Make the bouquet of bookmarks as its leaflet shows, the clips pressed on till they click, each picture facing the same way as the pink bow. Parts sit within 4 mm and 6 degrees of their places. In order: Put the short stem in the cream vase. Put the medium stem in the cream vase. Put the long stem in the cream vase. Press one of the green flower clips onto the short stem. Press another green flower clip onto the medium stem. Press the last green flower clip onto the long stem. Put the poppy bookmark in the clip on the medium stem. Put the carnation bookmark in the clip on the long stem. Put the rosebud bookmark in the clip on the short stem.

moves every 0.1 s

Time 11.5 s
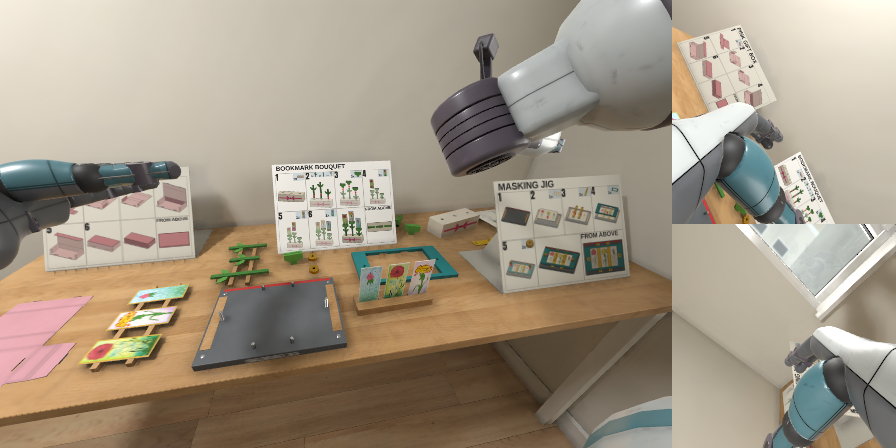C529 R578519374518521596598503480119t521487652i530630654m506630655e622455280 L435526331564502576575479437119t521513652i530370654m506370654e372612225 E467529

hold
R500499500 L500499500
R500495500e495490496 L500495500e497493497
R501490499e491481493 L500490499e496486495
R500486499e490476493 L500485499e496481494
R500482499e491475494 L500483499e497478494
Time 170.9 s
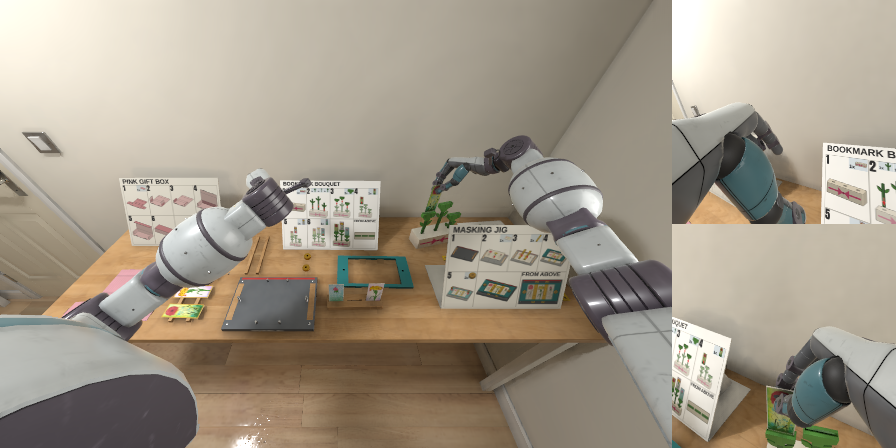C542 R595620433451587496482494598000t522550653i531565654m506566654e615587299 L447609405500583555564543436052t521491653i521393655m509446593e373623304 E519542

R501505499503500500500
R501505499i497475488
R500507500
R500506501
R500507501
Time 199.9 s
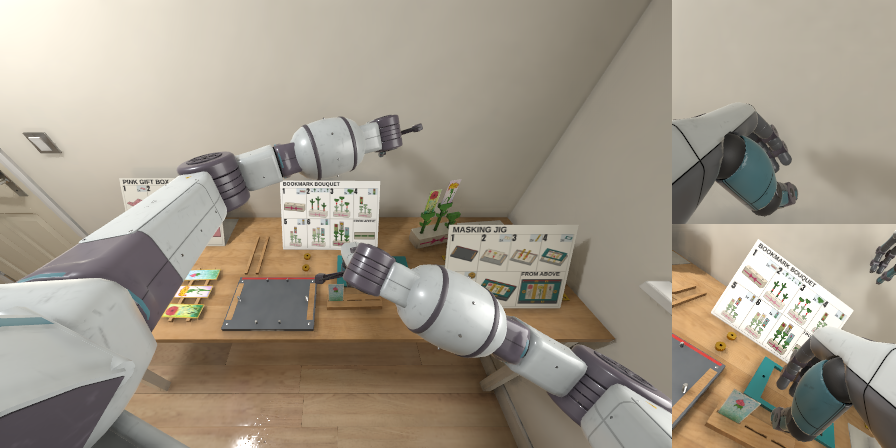C542 R505648355500600509498491600026t521535653i530581655m505581654e611623277 L540593461522584550534542416026t521465653i530419654m506419654e431570362 E519542

R463519502e471513513
R476523502e483509504
R490524501
R498522500
R502519500
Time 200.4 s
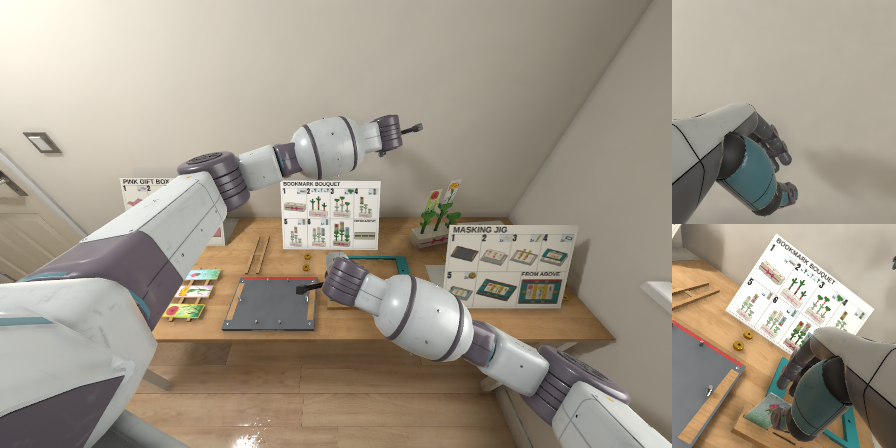C542 R497659356500600509498491600026t521535653i530581655m505581654e602628279 L540593461522584550534542416026t521465653i530419654m506419654e432570361 E519542

R501515501
R500511501
R499508500
R500505500
hold
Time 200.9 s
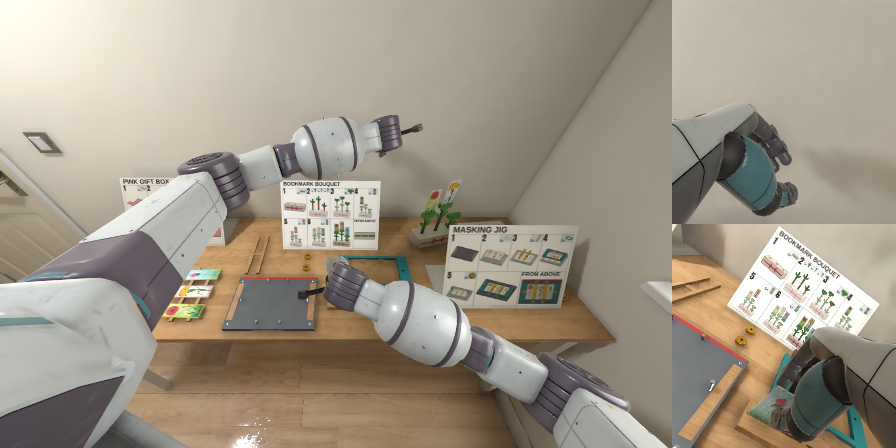C542 R497664356500600509498491600026t521535653i530581655m505581654e602630277 L540593461522584550534542416026t521465653i530419654m506419654e432570361 E519542

hold
Rt500501500i500498500m500498500
Rt500504500i500495500m500495500
Ri500495500
Ri500495500m500495500
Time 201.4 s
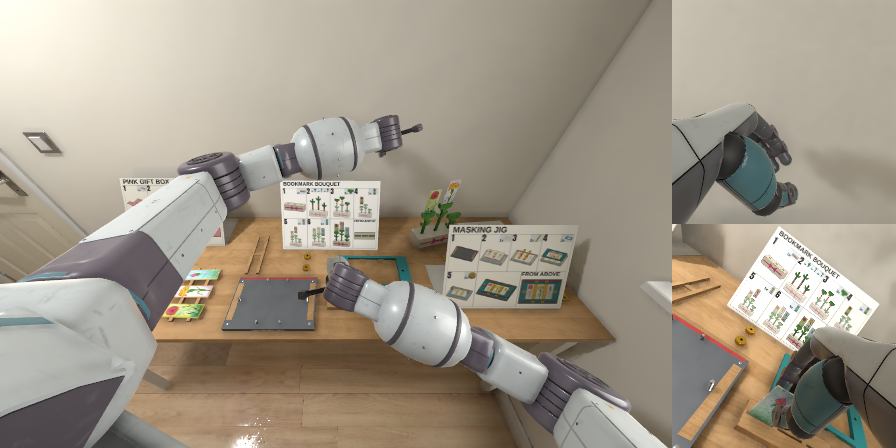C542 R497664356500600509498491600018t521538653i530577655m505577654e602630277 L540593461522584550534542416026t521465653i530419654m506419654e432570361 E519542

Rt500503501i500495500m500495500
Ri500495500m500495500
Rt500504500i500495500m500495500
Rt500506500i500494500m500495500
Rt500506500i500494500m500495500
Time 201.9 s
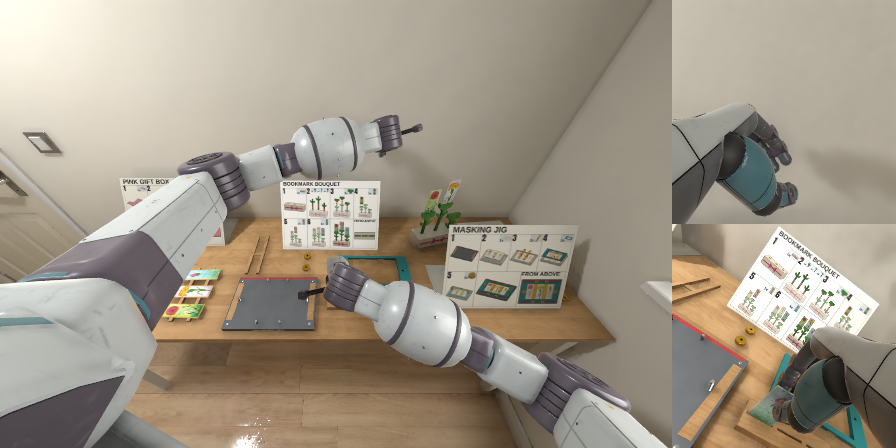C542 R497664356500600509498491600005t521544653i530569655m505569655e602630277 L540593461522584550534542416026t521465653i530419654m506419654e432570361 E519542

Rt500505500i500494500m500495500
R500499499t500506500m500496500
R500496499t500502500m500499500
R500492500t501514495i500491496m501496498
R500488500t503527488i499482491m501492495e502494507
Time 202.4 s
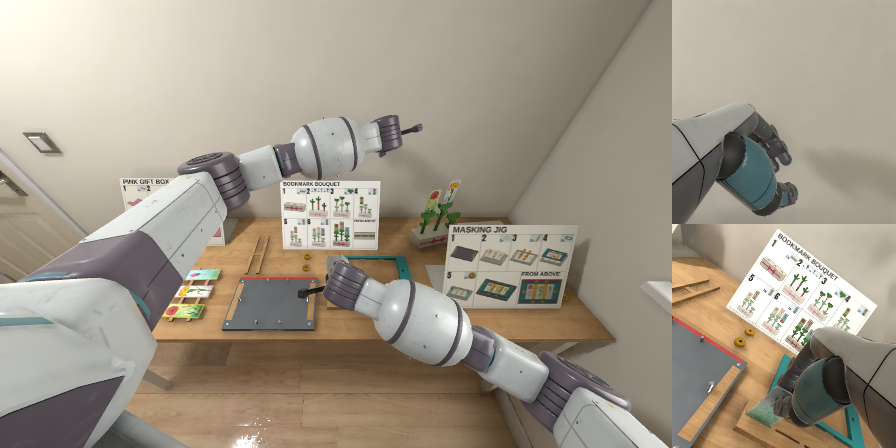C542 R497662356500600509498491600000t521548653i530564655m506566655e602630277 L540593461522584550534542416026t521465653i530419654m506419654e432570361 E519542

R500485499t505536482i499476488m501488493
R500482499t505534483
R500480500t505534484m501488494
R500487500i500475488
hold
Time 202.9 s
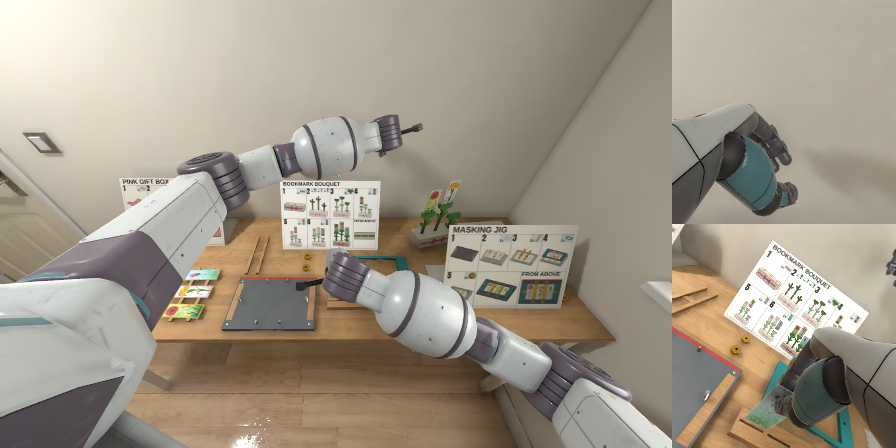C542 R497654356500600509498491600000t521549653i529564654m506565654e602627280 L540593461522584550534542416026t521465653i530419654m506419654e432570361 E519542

hold
R500500500
R500496499
R499477493
R499457487500499500500e501486513
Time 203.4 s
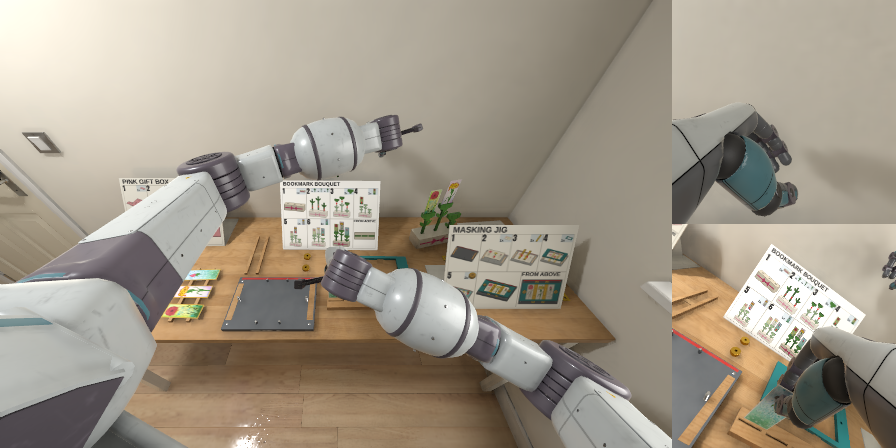C542 R497648354500600509498491600000t521549653i529564654m506565654e602627281 L540593461522584550534542416026t521465653i530419654m506419654e432570361 E519542

R498446481e500482517
R498445478e498482518
R497446476500499500500e494484520
R498446477e492483522
R499446477500499499500
